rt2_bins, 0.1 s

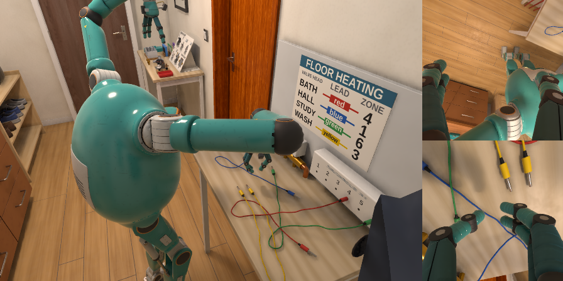R 371 -282 83, 0 0 -100, -80 59 0, 22, tips 0 -20 145, 12 19 147, -12 19 147. L 300 310 518, 0 0 -100, 0 -100 0, 126, tips 0 75 145, 12 -74 147, -12 -74 147. Base. Camera -294 -835 786, 51 66 -55, 78 -63 -3

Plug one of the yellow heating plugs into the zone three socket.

0 116 120 123 128 128 146 211 128 128 128 128 128 128 128 128 128 128 128 128 128 128 128 0 128 128 128 128 128 128 128 128 128 128 128 128
